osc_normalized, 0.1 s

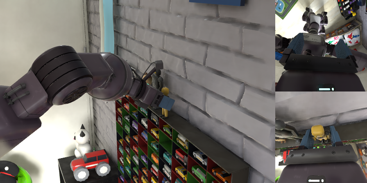R 684 -587 366, 61 -61 -50, -71 -71 0, 48. L 383 -63 568, 0 0 -100, 0 -100 0, 94. Camera -248 -879 732, 87 36 -32, 38 -92 -1

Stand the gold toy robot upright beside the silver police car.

[-0.006, -0.003, 0.019, 0.000, 0.000, 0.000, 0.05, 0.000, 0.000, 0.000, 0.000, 0.000, 0.000, -1.00]
